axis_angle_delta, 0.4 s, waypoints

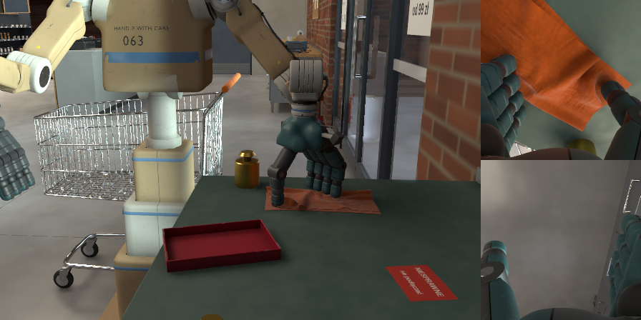R 661 -242 77, 0 0 -100, 0 100 0, 156, tips 0 -96 181, 43 93 184, 14 93 184, -14 93 184, -43 93 184. L 519 468 26, 0 -1 -100, 66 -75 0, 118, tips 0 73 180, 43 -71 183, 14 -71 183, -14 -71 183, -43 -71 183. Camera 1566 424 401, -96 -9 -28, -9 100 -1

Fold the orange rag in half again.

right position: 0.0 0.0 0.0; rotation: -0.08 0.88 0.47 0.1
left position: 0.0 0.0 -0.1; rotation: -1.00 0.02 0.07 0.2; gripper: 11.6; thumb: 0.0 0.0 0.5; index: 0.0 0.0 0.0; middle: 0.0 -0.1 0.0; ring: 0.0 -0.1 0.0; little: 0.0 0.0 0.0
